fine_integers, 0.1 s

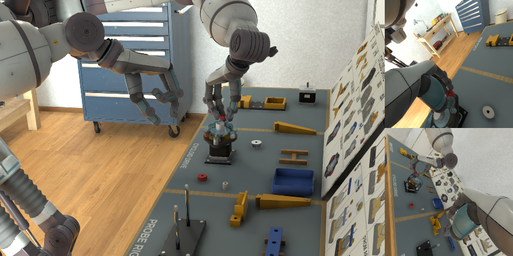R 618 -334 254, 32 -7 -95, 73 65 20, 10, tips 21 36 153, 24 79 155, 9 55 93. L 683 57 112, 0 0 -100, 84 -55 0, 18, tips 21 -38 152, 33 -77 154, 9 -75 154. Base. Camera 950 -1467 691, -21 90 -37, 98 22 -4
61766,-33415,25427,11824,25560,999,1046,2129,3618,15318,2365,7943,15470,858,5464,9333,68300,5664,11245,-27620,-14933,-57,1804,2122,-3773,15248,3302,-7687,15402,918,-7549,15385,0,0,0

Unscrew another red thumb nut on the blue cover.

61816,-33305,25425,11824,25566,986,1051,2148,3625,15355,2359,7977,15477,855,5464,9296,68329,5799,11178,-23485,-20932,-60,169,2227,-5193,14871,3230,-7133,15238,816,-6931,15135,4,-1,0
